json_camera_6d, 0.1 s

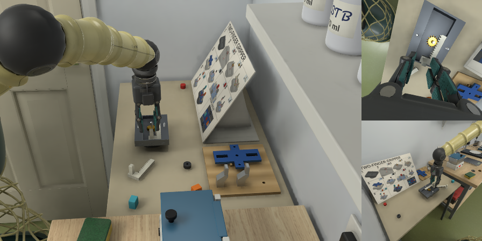R -101 7 1243, 1 83 56, 98 -11 14, 36. Camera 774, 0 -82 -57
{"arm": {"position": [-0.101, 0.007, 1.243], "rotation": [-0.180, -0.553, 0.813, 0.984, -0.108, 0.144], "gripper": 0.036}}

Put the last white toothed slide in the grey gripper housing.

{"arm": {"position": [-0.116, 0.017, 1.211], "rotation": [-0.410, -0.512, 0.755, 0.912, -0.240, 0.333], "gripper": 0.037}}
